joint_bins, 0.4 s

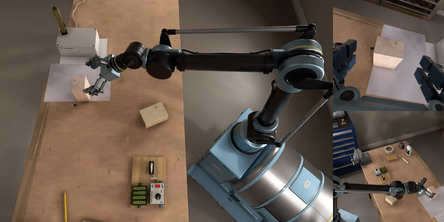R joints -32 14 109 -159 -40 -27, 932 484 136, 52 59 -61, 75 -66 0, 120. Camera 409 657 938, 22 -35 -91, -71 -70 9

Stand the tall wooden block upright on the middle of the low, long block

126 149 146 128 128 129 255
